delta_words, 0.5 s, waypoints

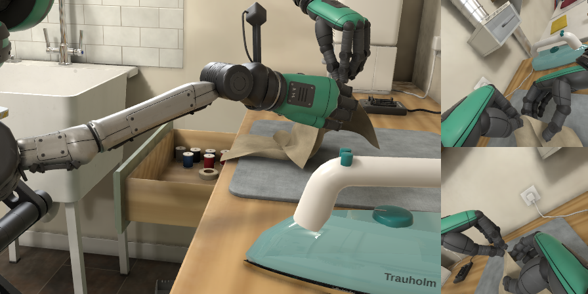R 181 164 808, 37 29 88, 92 2 -39, 38, tips 15 21 124, 21 74 125, 4 75 125, -12 75 122, -28 77 109. L 207 130 816, 13 98 -15, -61 20 77, 0, tips 17 -40 125, 16 -53 126, 5 -43 124, -13 -47 122, -28 -49 109. Camera 471, 1 31 95, 100 -3 0

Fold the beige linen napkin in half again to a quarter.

R right 7 down 5 away 16 tipaway 0 open 2t500499500i500500500m500500500r500500500l500500500 L right 0 open 1t500475489i504518494m500502498r500499500
